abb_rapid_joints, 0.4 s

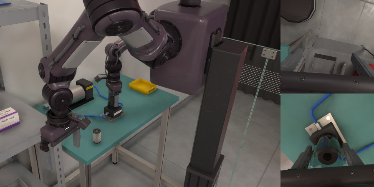R joints 77 31 -113 86 -60 -9 -92, 466 -156 88, 0 0 -100, 83 -56 0, 68. L joints 19 125 -54 134 -46 5 114, 239 440 257, 0 0 -100, 0 100 0, 110. Torso joints 932. Base. Camera -259 899 831, 41 -78 -47, -87 -50 6
T_ROB_R: MoveAbsJ [77.3,31.3,-112.7,85.6,-59.9,-8.8,-92.0], vmax, fine, tool0;
T_ROB_R: g_MoveTo 67.8;
T_ROB_L: MoveAbsJ [19.0,125.2,-54.0,133.8,-46.0,5.3,113.6], vmax, fine, tool0;
T_ROB_L: g_MoveTo 110.0;
Set_torso [931.5];
Set_base [0.0,0.0,0.0];

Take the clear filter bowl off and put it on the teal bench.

T_ROB_R: MoveAbsJ [70.6,33.1,-102.0,84.1,-65.6,-13.8,-43.9], vmax, fine, tool0;
T_ROB_L: MoveAbsJ [19.0,125.3,-53.9,133.8,-46.1,5.5,113.6], vmax, fine, tool0;
Set_torso [930.6];
